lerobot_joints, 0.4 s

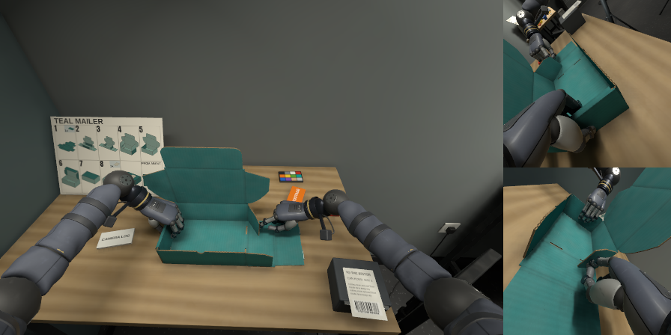R joints 43 24 -51 63 95 -56 -70, 586 -74 876, 6 25 -97, 20 95 26, 0, tips 33 78 95, 28 109 121, 5 40 64, -10 37 59, -22 37 54. L joints 41 36 -36 66 82 -86 -84, 548 275 896, 0 5 -100, 5 100 5, 3, tips 17 -41 122, 18 -59 124, 3 -59 123, -12 -58 120, -27 -59 109. Torso joints 801. Base. Camera 132 1 1522, 77 2 -64, 3 -100 0
{"right_j1.pos": 43.4, "right_j2.pos": 24.4, "right_j3.pos": -50.7, "right_j4.pos": 63.2, "right_j5.pos": 94.6, "right_j6.pos": -56.0, "right_j7.pos": -70.0, "right_grip.pos": 0, "right_thumb_x.pos": 33.2, "right_thumb_y.pos": 77.7, "right_thumb_z.pos": 94.7, "right_index_x.pos": 28.3, "right_index_y.pos": 109.3, "right_index_z.pos": 121.5, "right_middle_x.pos": 5.1, "right_middle_y.pos": 39.8, "right_middle_z.pos": 63.9, "right_ring_x.pos": -9.9, "right_ring_y.pos": 37.4, "right_ring_z.pos": 58.6, "right_little_x.pos": -22.0, "right_little_y.pos": 37.3, "right_little_z.pos": 54.3, "left_j1.pos": 41.4, "left_j2.pos": 36.4, "left_j3.pos": -35.6, "left_j4.pos": 65.6, "left_j5.pos": 82.2, "left_j6.pos": -86.1, "left_j7.pos": -83.7, "left_grip.pos": 3, "left_thumb_x.pos": 16.8, "left_thumb_y.pos": -41.1, "left_thumb_z.pos": 122.0, "left_index_x.pos": 18.1, "left_index_y.pos": -59.0, "left_index_z.pos": 124.4, "left_middle_x.pos": 3.5, "left_middle_y.pos": -58.8, "left_middle_z.pos": 123.4, "left_ring_x.pos": -12.0, "left_ring_y.pos": -58.4, "left_ring_z.pos": 120.3, "left_little_x.pos": -26.9, "left_little_y.pos": -58.7, "left_little_z.pos": 108.6, "t1.pos": 800.7, "forward.pos": 0.0, "left.pos": 0.0, "turn_left.pos": 0.0}

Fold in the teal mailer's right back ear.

{"right_j1.pos": 42.0, "right_j2.pos": 24.3, "right_j3.pos": -54.3, "right_j4.pos": 70.0, "right_j5.pos": 89.1, "right_j6.pos": -48.6, "right_j7.pos": -58.6, "right_grip.pos": 0, "right_thumb_x.pos": 32.9, "right_thumb_y.pos": 78.5, "right_thumb_z.pos": 94.8, "right_index_x.pos": 29.6, "right_index_y.pos": 110.3, "right_index_z.pos": 121.0, "right_middle_x.pos": 5.1, "right_middle_y.pos": 39.9, "right_middle_z.pos": 63.8, "right_ring_x.pos": -9.9, "right_ring_y.pos": 37.3, "right_ring_z.pos": 58.9, "right_little_x.pos": -22.0, "right_little_y.pos": 37.5, "right_little_z.pos": 54.9, "left_j1.pos": 41.5, "left_j2.pos": 35.7, "left_j3.pos": -36.0, "left_j4.pos": 64.1, "left_j5.pos": 81.7, "left_j6.pos": -85.6, "left_j7.pos": -84.1, "left_grip.pos": 0, "left_thumb_x.pos": 16.3, "left_thumb_y.pos": -73.3, "left_thumb_z.pos": 103.1, "left_index_x.pos": 19.9, "left_index_y.pos": -37.4, "left_index_z.pos": 114.3, "left_middle_x.pos": 4.4, "left_middle_y.pos": -48.6, "left_middle_z.pos": 119.2, "left_ring_x.pos": -12.4, "left_ring_y.pos": -55.5, "left_ring_z.pos": 119.0, "left_little_x.pos": -26.9, "left_little_y.pos": -58.8, "left_little_z.pos": 108.6, "t1.pos": 799.6, "forward.pos": -0.1, "left.pos": 0.0, "turn_left.pos": 0.0}
